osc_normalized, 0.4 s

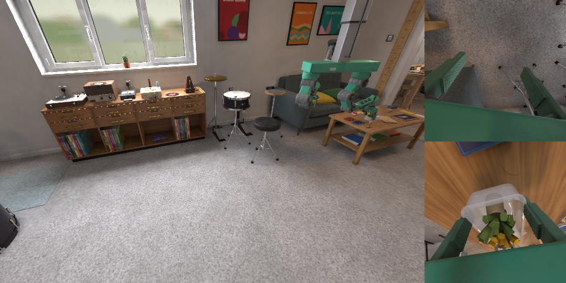R 172 -654 55, 11 -34 -93, 96 29 1, 84. L 329 -16 149, 0 0 -100, 0 100 0, 104. Base. Camera -1772 1131 899, 86 2 -51, 2 -100 -2

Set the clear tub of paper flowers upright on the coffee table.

[-0.009, -0.006, -0.058, 0.000, 0.000, 0.000, -0.50, 0.000, 0.000, 0.000, 0.000, 0.000, 0.000, -1.00, 0.000, 0.000, 0.000]
